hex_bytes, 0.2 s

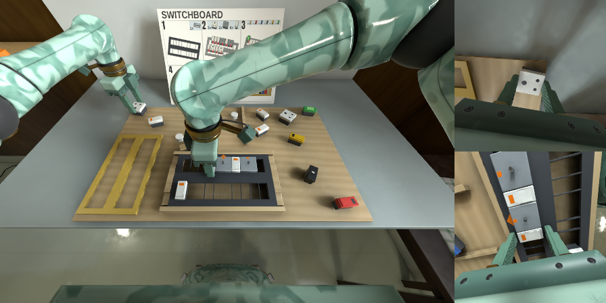R -43 344 210, 1 100 0, 0 0 -100, 54. L -336 354 463, 0 100 0, 16 0 99, 44. Base. Head 0 54. Camera 1197, 0 81 58, 100 0 0

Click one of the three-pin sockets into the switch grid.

8307CD7927FF8017488297DA7D77758057FE872AEC800800800800800
